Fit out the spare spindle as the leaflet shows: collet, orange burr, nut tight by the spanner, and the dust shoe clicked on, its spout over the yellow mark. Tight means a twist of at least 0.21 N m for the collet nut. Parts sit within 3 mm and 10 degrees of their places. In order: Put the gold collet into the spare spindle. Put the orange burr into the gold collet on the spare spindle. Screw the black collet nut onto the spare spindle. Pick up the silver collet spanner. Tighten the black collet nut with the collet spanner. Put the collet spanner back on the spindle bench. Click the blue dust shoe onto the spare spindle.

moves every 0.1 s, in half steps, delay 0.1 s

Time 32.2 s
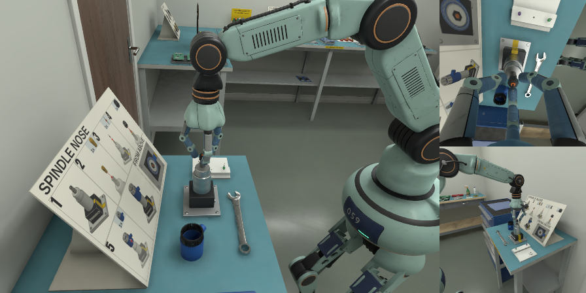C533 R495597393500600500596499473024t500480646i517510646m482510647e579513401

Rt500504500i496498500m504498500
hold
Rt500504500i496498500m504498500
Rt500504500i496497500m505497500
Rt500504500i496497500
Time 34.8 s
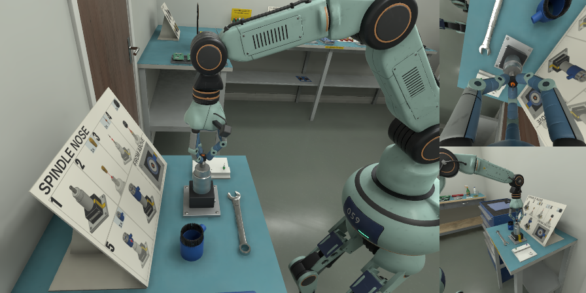C533 R495597393500600500400500509013t500486646i513507646m487507646e580512401

R500500500499606498500
R500500500500606500500
R500500500500604500500
R499500498499606498500
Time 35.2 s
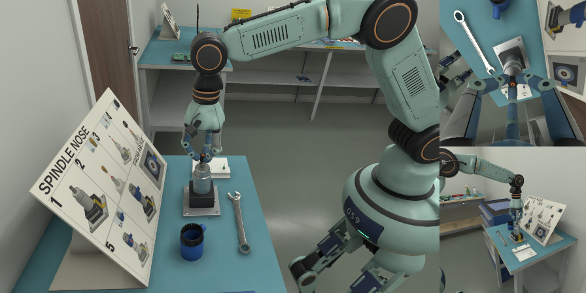C533 R495597393500600500430500571013t500485646i513507646m487507646e579512401

R500500500499604498500
R500500500500604500500
R500500500500604500500
R498500501500606500500
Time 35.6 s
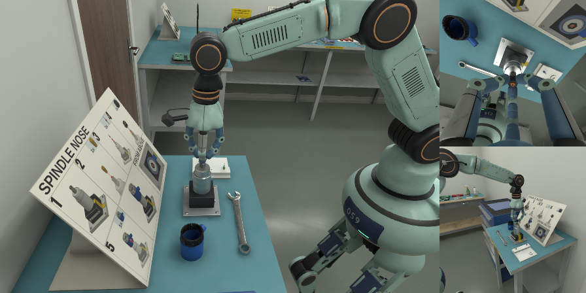C533 R495597393501600500513500599013t500486646i513507646m487507646e579513401

R498500501500600500500
R500500500500560500500
R500500500500520500500
Rt500503499i496498498m505497498
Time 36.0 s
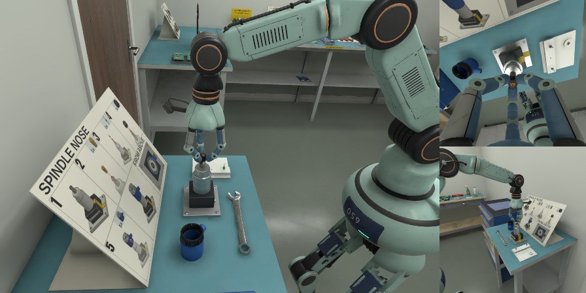C533 R495597393500600500571500571013t500486646i513508646m487507646e579512401

R500500500500500500500t500502499m504498498
Ri497499499m503498499
Rt500501500i499500500m501499500
Rt500499500i501501500m499500500
Rt500497500i503502500m497501500
Rt500496500i503502500m496502500
Ri503502500
Rt500498500
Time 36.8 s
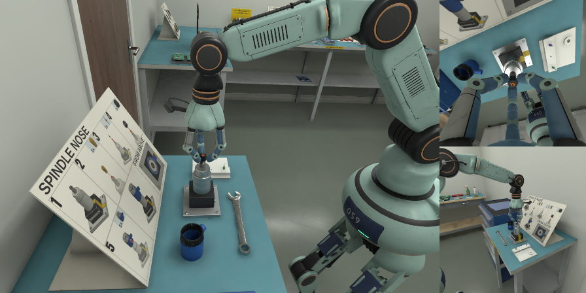C533 R495597393500600500572500569019t500483646i515509647m484508647e579512401

Rt500498500
R500500500500492500500i501500500
R500500500500452500500
R500500500500408500500m500501500
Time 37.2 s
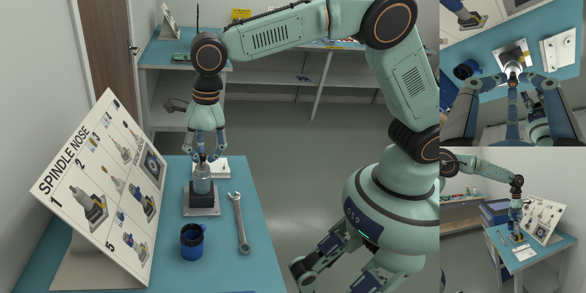C533 R495597393500600500570500571024t500480646i517510647m482510647e579512401

R500500500501390502500
R500500500501386502500
R500498500500388500500
R498500501500388500500
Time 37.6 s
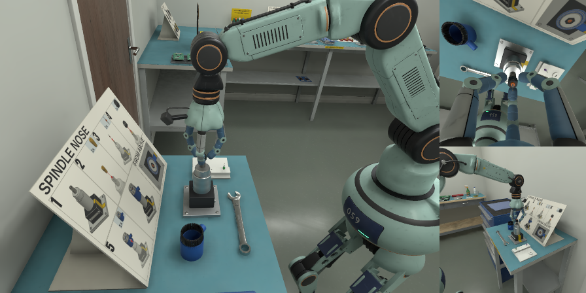C533 R495597393500600500500500600024t500480646i517510647m483510647e579512401

R498500501501386502500
R500500500501384502500
R502500499500384500500
R500500500500388500500
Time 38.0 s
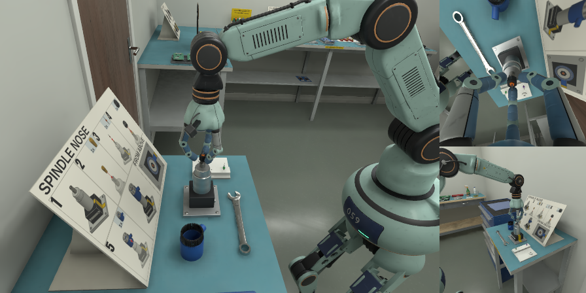C533 R495597393500600500423500564025t500480646i517510647m482510647e579512401

R500500500500388500500
R500500500501386502500
R500500500501386502500
R500500500501386502500
